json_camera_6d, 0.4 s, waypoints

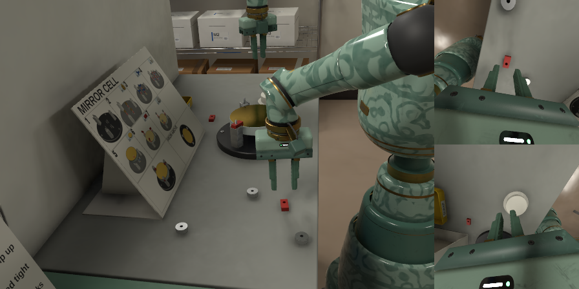R 135 -291 1413, 8 88 48, 95 -22 24, 16. L 142 82 931, 9 87 48, -100 5 9, 31. Base. Camera 587, -8 -88 -48
{"right": {"position": [0.135, -0.291, 1.413], "rotation": [-0.308, -0.431, 0.848, 0.948, -0.215, 0.235], "gripper": 0.016}, "left": {"position": [0.142, 0.082, 0.931], "rotation": [-0.050, 0.484, -0.874, -0.995, 0.050, 0.085], "gripper": 0.031}, "base": [0.000, 0.000, 0.000]}

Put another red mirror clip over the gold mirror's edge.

{"right": {"position": [0.135, -0.291, 1.413], "rotation": [-0.308, -0.431, 0.848, 0.948, -0.217, 0.234], "gripper": 0.015}, "left": {"position": [0.147, 0.121, 0.952], "rotation": [-0.035, 0.477, -0.878, -0.996, 0.054, 0.069], "gripper": 0.031}, "base": [0.000, 0.000, 0.001]}
